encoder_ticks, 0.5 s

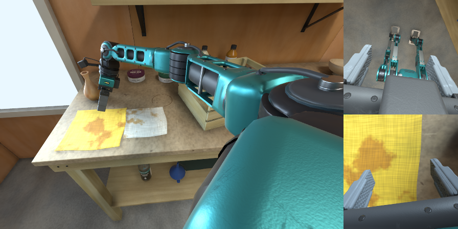R joints 78 34 -77 45 -79 74 -49, 632 -267 65, 16 40 -90, 83 -55 -10, 94. L joints 118 37 -96 116 -65 90 -102, 355 107 244, 0 0 -100, 0 -100 0, 94. Torso joints 237. Camera 93 -65 438, 47 -58 -67, -77 -64 0
2932,2440,1168,2564,1151,2889,1492,94,3392,2465,955,3367,1308,3074,889,94,237

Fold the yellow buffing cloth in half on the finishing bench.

3003,2369,1060,2466,1129,2846,1600,94,3392,2465,955,3367,1308,3073,889,94,237
